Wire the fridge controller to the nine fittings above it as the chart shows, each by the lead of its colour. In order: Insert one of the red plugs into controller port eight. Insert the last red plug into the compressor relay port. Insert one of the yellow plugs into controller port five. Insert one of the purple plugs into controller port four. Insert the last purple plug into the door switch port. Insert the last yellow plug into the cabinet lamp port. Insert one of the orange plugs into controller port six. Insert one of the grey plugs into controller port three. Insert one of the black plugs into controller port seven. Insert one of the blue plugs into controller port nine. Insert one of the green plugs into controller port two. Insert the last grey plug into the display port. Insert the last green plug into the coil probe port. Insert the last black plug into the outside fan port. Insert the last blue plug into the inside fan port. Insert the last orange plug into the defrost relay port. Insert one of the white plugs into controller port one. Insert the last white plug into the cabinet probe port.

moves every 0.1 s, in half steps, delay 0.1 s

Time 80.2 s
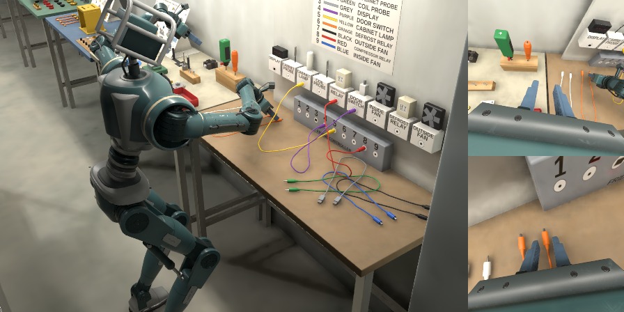C531 R542745732558578523537500407035e508700644 L459675787567570524534500406030e355671768

R510516504
R504510501500500500500
hold
hold
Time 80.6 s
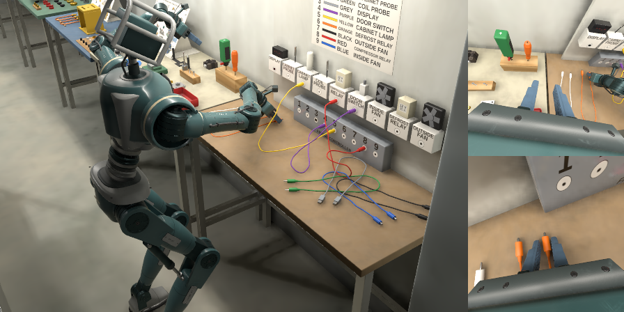C531 R543747733558578524538500407022e508699645 L459675786567570524534500406030e355671768

R501508499500500500478
hold
R504508496499502501500
R503508497
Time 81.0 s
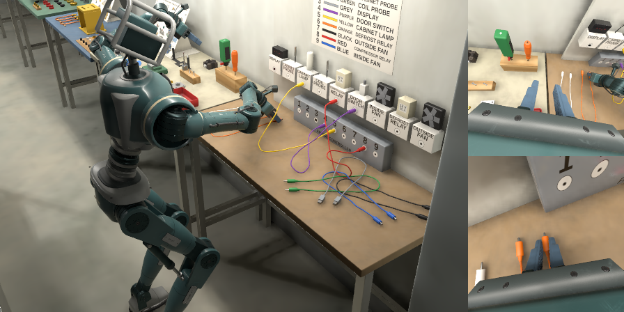C531 R543747733559577525538500408012e508699645 L459675786567570524534500406030e355671768

R503506497
R503498497
R503486497
R501466499
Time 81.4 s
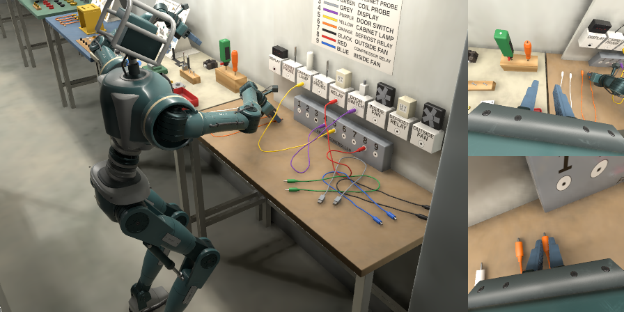C531 R544747733558578524537500407012e508699645 L459675787567570524534500406030e355671768

R500454500
R500460500
R500474500
R500486500
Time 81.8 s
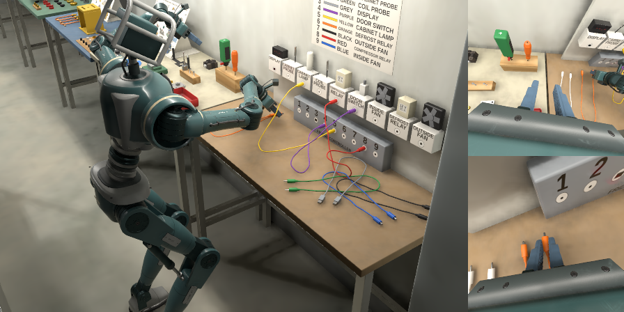C531 R544739732558578523537500407012e509695645 L459675787567570524534500406030e355671768

hold
hold
hold
R500488500
R500472497
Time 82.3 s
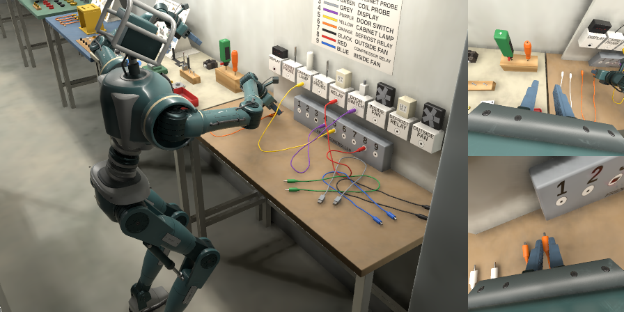C531 R544737733558578523537500407012e509694645 L459675787567570524534500406030e355671768

R497446486
R493426470500498500500
R491408448
R488402428499496499500
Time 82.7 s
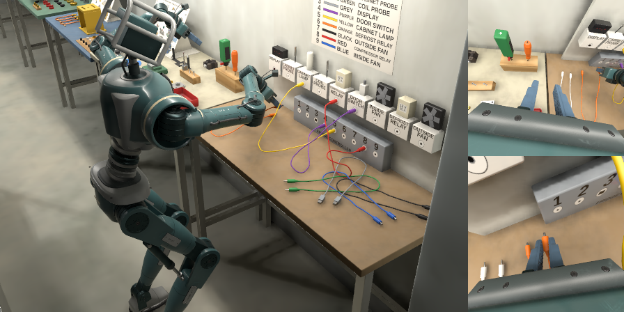C531 R543727729558578524538500408012e512690641 L459675787567570524533500406030e355671768

R484398415499496499500
R486402411500496500500
R500416405500496500500
R517434400500496500500
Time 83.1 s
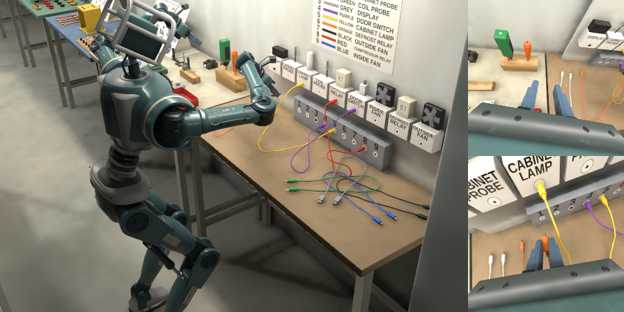C531 R539703710558577527542500409012e522680622 L459675787567570524533500406030e355671768

R539462394500496500500
R558482390499496499500
R569496385499496499500
R572500382500496500500
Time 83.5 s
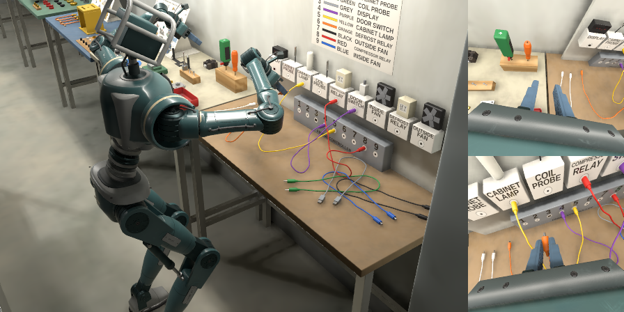C531 R547696690558576529544500410012e525679605 L459675787567570524533500406030e355671768

R574502383500494500500
R571504389
R568520406500496500500
R564542429501496499500
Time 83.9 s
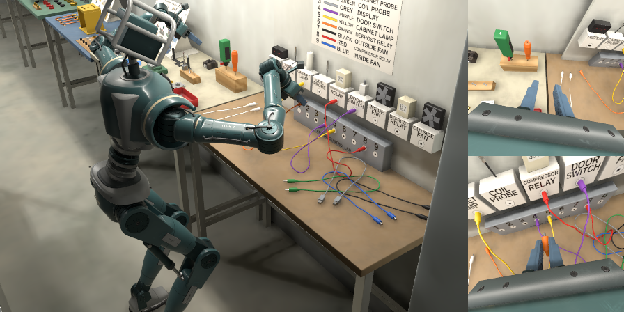C531 R562696665557576531548500412012e522682579 L459675786567570524533500406030e355671768

R558574463500496497500
R552600491500496497500e489530480
R549608510500496497500e497532503
R552604522501496499500e504532521
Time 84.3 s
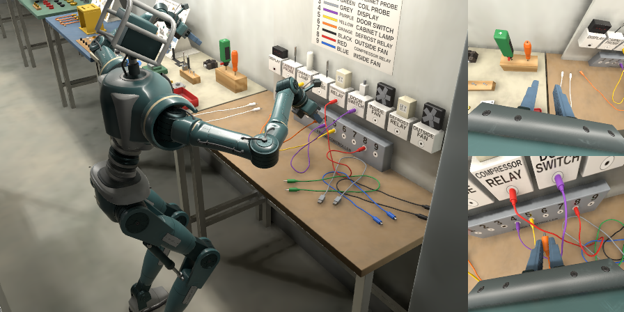C531 R575710656557575533550500414012e518687569 L459675786567570524533500406030e355671768

R555584530e509530538
R558562536
R551544535
R541528527
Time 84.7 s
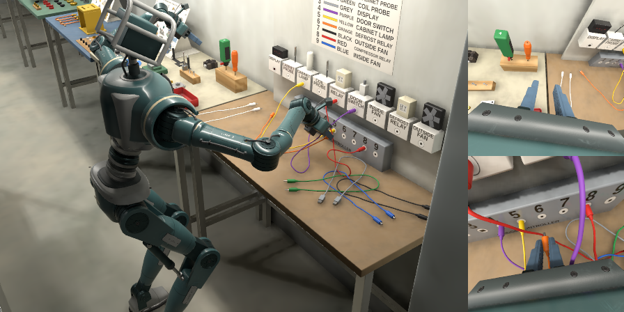C531 R587729661557575535552500415012e520693576 L459675786567570524534500406030e355671768

R525516517
R513508510
hold
hold
